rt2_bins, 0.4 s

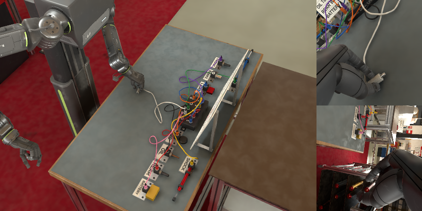R 155 -555 236, 44 -55 -71, 78 62 0, 12, tips 13 22 105, 13 57 105, 6 36 62, -8 34 56, -18 33 50. L 220 109 14, 0 0 -100, -97 -24 0, 2, tips 13 -28 104, 13 -49 106, 6 -37 56, -8 -35 50, -18 -34 45. Base. Camera 900 -897 1381, -31 55 -78, 89 46 -3

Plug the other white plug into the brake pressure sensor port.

0 128 128 128 128 128 128 215 128 128 128 128 128 128 128 128 128 128 128 128 128 128 128 123 128 128 109 124 77 255 128 128 128 128 128 128 128 128 128 128 128 128 128 128 128 128 128 128
